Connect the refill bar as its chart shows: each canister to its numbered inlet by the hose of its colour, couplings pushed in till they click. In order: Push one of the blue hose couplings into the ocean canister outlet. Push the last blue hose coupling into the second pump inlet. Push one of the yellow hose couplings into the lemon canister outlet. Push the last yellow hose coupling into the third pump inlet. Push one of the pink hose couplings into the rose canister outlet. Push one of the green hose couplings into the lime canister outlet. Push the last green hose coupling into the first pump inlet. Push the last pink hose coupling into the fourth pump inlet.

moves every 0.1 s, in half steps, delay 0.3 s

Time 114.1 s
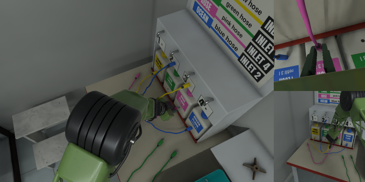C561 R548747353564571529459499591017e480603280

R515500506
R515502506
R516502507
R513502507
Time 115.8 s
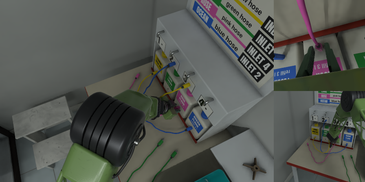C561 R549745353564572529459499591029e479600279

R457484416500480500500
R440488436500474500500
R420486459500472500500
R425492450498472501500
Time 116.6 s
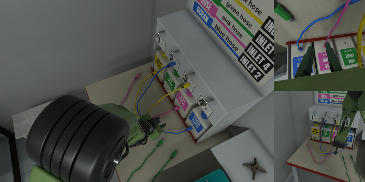C561 R524737327552571547434500575033e475581265

R510536453
R514528479500498500500
hold
R502500499
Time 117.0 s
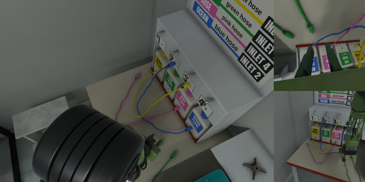C561 R521741309547571552426500567033e483582262

hold
hold
hold
R508520506498502501500
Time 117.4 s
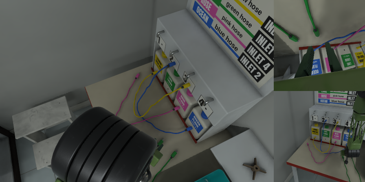C561 R522744307546571553425500566033e485583262

R516542513
R520552515498502501500
R517548512
R513542513500502500500
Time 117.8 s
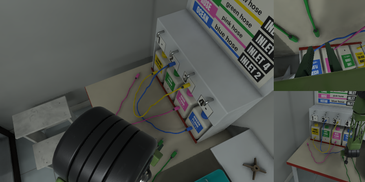C561 R523746308546572552426500567033e487587264

R512536511
R505522503
R503508500
hold
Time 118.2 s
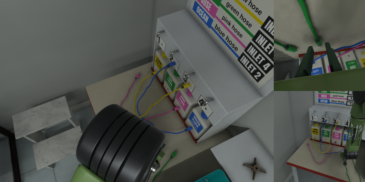C561 R526757311547572551427500568033e491596269

R500502500500500500467
hold
hold
hold
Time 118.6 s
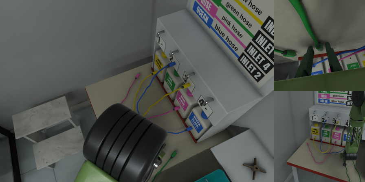C561 R527758312547572551427500568033e491597270

hold
hold
hold
hold
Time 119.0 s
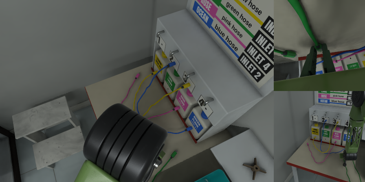C561 R527759311547572551427500568016e491598270

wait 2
R494474499
R487446500500496500500
R479424515500488500500
R473418533500482500500
R458414540500478500500
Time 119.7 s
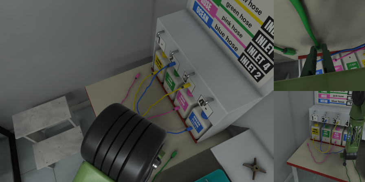C561 R526753311546572552426500567016e489592267

R442414537500474500500
R424426531500472500500
R413438530501476502500
R414456547501486502500
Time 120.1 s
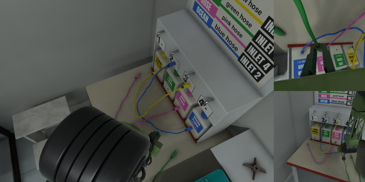C561 R517735319538572558416500554016e479577259

R426474568498498501500
R442488586500508500500
R453496595500514500500
R458500597500516500500
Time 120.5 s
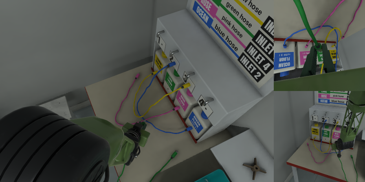C561 R499725329531572562411500545016e464569258

R458500597500516500500
R459500595500516500500
R460504597500516500500
R472508595502516499500
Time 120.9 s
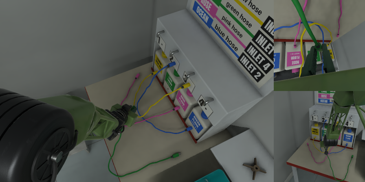C561 R489724350538572558416500555016e451573268

R487514591502518499500
R510518575502524499500
R525522552500530500500
R542528538500534500500
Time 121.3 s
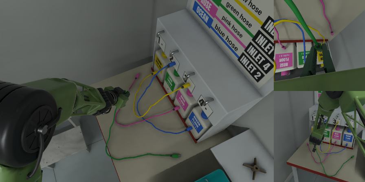C561 R483726371545572553424500565016e442582278

R556534534502536499500
R565538529502538499500
R569538521500538500500
R577540515500528500500
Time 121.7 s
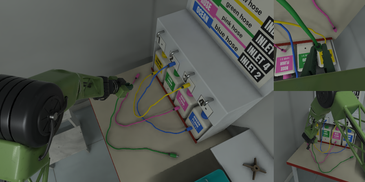C561 R492732381556572540442500581016e442594287

R590540509
R598540497
R596540488500500500500
R581538483
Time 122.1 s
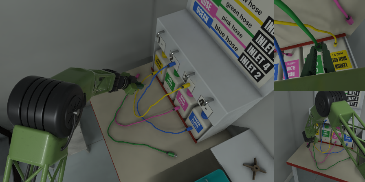C561 R509741384563572528459500591016e450607294

R562530481
R535518487
R513508494
R502500499
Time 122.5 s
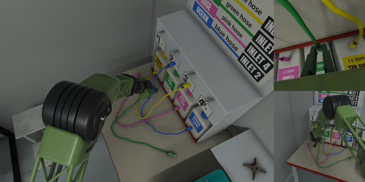C561 R526749381563572528459500591016e463614294

hold
R500500500
R502500499
R510494500
R520488499
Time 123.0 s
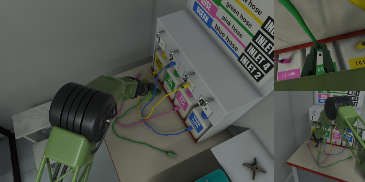C561 R528750380563572528459500591016e464614294

R523488499
R518492500
R514496501
R510496502
